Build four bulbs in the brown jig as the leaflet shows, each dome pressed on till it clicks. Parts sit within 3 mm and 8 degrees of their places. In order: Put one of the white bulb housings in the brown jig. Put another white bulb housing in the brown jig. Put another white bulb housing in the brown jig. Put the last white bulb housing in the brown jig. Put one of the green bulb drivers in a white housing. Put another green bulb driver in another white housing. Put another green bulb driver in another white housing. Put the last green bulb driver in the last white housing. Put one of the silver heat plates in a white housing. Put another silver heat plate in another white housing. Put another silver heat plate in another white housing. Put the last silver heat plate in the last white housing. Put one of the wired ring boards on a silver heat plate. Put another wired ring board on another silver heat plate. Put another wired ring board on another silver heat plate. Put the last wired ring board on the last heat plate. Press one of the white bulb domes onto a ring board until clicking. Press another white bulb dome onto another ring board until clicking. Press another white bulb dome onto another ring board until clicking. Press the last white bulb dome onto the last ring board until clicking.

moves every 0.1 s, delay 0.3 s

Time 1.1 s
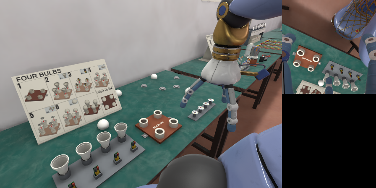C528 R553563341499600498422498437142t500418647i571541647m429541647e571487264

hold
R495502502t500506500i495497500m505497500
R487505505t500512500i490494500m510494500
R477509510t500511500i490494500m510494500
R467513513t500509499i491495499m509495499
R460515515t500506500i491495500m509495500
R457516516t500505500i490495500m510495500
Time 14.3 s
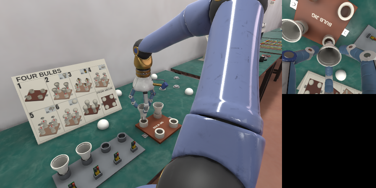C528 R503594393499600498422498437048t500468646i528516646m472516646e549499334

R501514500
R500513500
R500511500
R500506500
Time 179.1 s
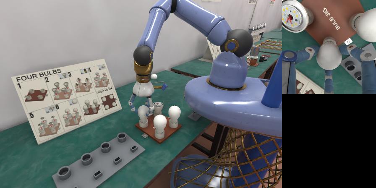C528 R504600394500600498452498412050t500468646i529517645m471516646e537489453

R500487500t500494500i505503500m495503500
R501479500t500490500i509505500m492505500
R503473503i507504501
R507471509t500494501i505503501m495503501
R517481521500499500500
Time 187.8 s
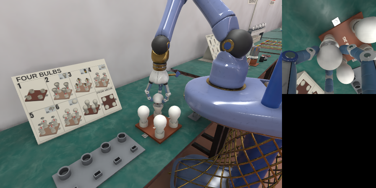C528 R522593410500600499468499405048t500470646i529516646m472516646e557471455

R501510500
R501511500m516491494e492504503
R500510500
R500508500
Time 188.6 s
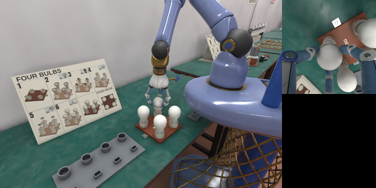C528 R523600411501600498468498405048t500470646i529516646m473516646e553475456

hold
hold
R500502500t500506498i492495498m508496498
Rt500501500i500500501m501500500
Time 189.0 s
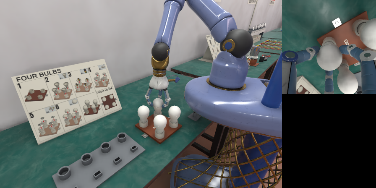C528 R523600411500600498468498405048t500469646i529516646m472516646e553477458

R500501501t500499500i501500500m499500500
R500500501t500498500i501501500m499501500
R500498500t500498500i501501500m498501500
R501494499t500498500i502501500m498501500
R501486499t500491500i507505500m493504500
R500476500t500486500i512507500m489506500
R499464501i509506500
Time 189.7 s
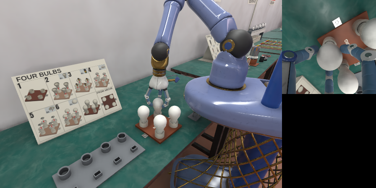C528 R522600411500600498468498405053t500467647i531517646m470518646e554476458

R499454501t500493500
R500451500
R500453500
R500462500
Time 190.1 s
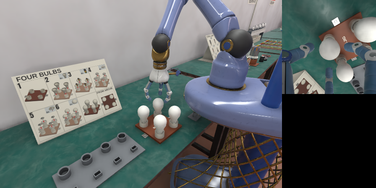C528 R522587411500600498468499405077t500454647i540523646m460523646e565468456

R500473500
R500486500
hold
hold
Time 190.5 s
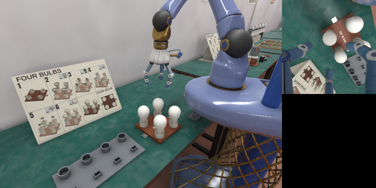C528 R522568411500600499468499405079t500452647i541524646m459524646e577463456

hold
hold
hold
hold
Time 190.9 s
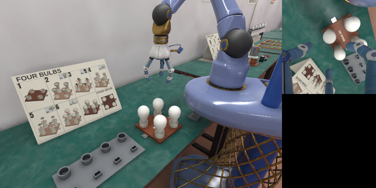C528 R522566411500600498468499405079t500452647i541524646m459524646e577463456

hold
hold
hold
hold
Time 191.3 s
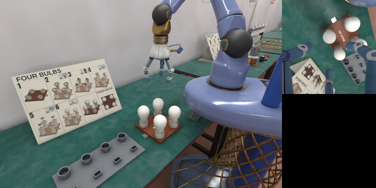C528 R522566411500600498468498405079t500452647i541524646m459524646e577463456

hold
hold
hold
hold
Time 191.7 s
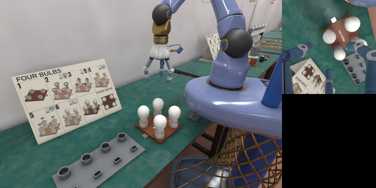C528 R522566411500600498468498405079t500452647i541524646m459524646e577463456

done
